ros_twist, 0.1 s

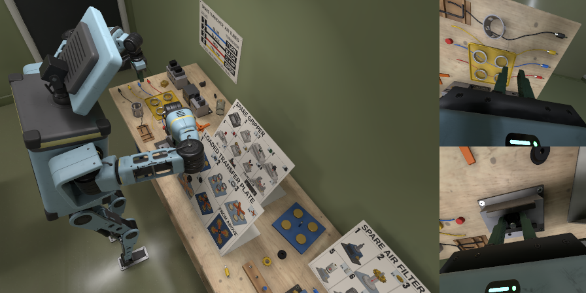R 414 -44 66, 0 0 -100, 0 -100 0, 31. L 403 342 173, 1 0 -100, -1 100 0, 21. Base. Camera 81 -879 1170, 36 50 -79, 86 -51 6

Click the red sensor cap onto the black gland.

right_twist: {linear: {x: 0.000, y: 0.000, z: 0.053}, angular: {x: 0.00, y: 0.00, z: 0.00}}
right_gripper: {position: 0.031}
left_twist: {linear: {x: 0.001, y: -0.050, z: -0.020}, angular: {x: 0.00, y: 0.00, z: -0.22}}
left_gripper: {position: 0.021}
cmd_vel: {linear: {x: 0.000, y: 0.000}, angular: {z: 0.00}}
